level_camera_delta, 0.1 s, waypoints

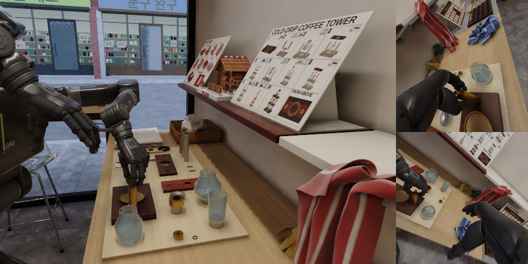R -276 186 531, 0 100 0, 99 0 16, 96, tips 15 -12 123, 21 106 124, 4 106 125, -13 107 122, -28 104 102. L -200 381 758, 0 100 1, -73 -1 69, 18, tips 16 -30 124, 24 -63 125, 6 -63 125, -10 -40 58, -21 -40 53. Base. Camera 1281, 1 27 96, 100 -2 0

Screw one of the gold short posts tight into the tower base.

R500500500500500500500t500500500 L500499500499557500486t500489498i499506499m500505499r500499498l500500500 B500501500
